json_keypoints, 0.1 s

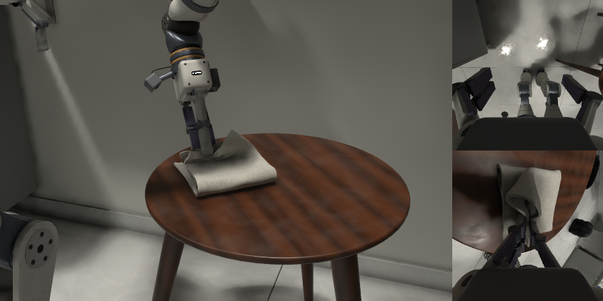R 285 -349 516, -44 -35 -82, -65 -51 57, 7. L 329 66 653, 0 0 -100, 0 -100 0, 120. Camera -475 -666 874, 86 31 -41, 33 -94 -2
{"right": {"points": [338.4, -307.1, 614.8, 294.0, -342.4, 508.2, 276.5, -356.3, 523.4]}, "left": {"points": [329.3, 66.0, 772.8, 329.3, -4.0, 652.8, 329.4, 136.0, 652.8]}}

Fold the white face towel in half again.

{"right": {"points": [338.1, -306.7, 613.0, 297.8, -339.0, 503.0, 273.1, -358.7, 524.5]}, "left": {"points": [329.1, 66.1, 772.6, 329.1, -3.9, 652.6, 329.2, 136.1, 652.6]}}
